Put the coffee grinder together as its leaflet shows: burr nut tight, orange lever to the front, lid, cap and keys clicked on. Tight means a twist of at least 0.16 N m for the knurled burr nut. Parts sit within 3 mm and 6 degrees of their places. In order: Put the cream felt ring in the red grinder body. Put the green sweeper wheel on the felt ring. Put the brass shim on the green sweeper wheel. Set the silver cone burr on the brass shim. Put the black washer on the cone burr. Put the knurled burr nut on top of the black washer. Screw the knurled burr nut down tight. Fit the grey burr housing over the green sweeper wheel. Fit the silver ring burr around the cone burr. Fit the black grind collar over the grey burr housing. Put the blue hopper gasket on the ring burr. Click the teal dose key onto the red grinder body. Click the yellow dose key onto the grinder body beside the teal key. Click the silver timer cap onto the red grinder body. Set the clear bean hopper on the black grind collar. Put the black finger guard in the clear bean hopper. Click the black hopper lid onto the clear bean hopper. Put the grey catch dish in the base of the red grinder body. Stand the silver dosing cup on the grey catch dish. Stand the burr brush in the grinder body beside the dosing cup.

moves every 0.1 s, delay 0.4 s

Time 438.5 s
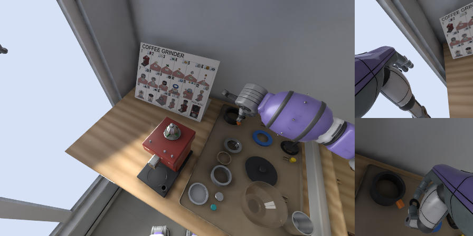C551 R570622345500600500573500569007t518531607i518562608m506544563r490542556e603567273 L389545322500600509498509400096t515512623i521394624m504394625r487393622e374525225 E501551

R458477483499481500500e492496512
R457478483499481500500e489498514
R457477483500481500500e487498516
R459476484500481501500e486497516
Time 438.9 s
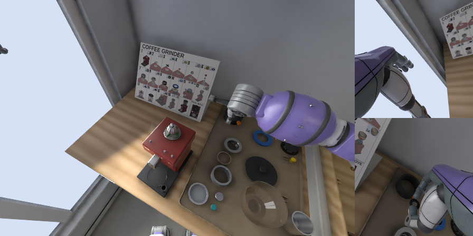C551 R550612337500600500548499588007t518531607i518562608m506545562r489543555e602565276 L389545322500600509498509400096t515512623i521394624m504394625r487393622e374525225 E501551

R460478484499481500500e484496517
R460480484499481500500e482496518
R460481485500482500500e480496518
R458480485500481500500e476495520
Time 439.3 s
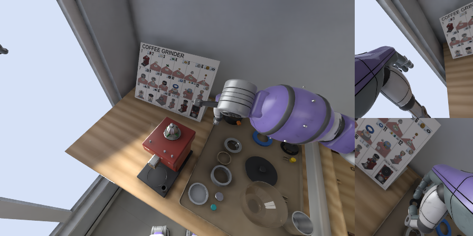C551 R534603331501600500525499597007t518531607i518562608m506545562r489543555e598565280 L389545322500600509498509400096t515512623i521394624m504394625r487393622e374525225 E501551

R458480485499481501500
R460483484499481501500
R464487485500482500500
R472494488500484500500
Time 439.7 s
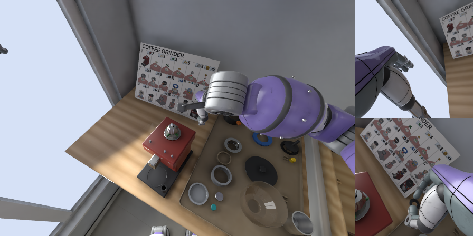C551 R517595324501600500497500600007t518531607i518562608m506545562r489543555e590563288 L389545322500600509498509400096t515512623i521394624m504394625r487393622e374525225 E501551

R482504493500489500500
R493512497500495501500
R499511498
R501505499
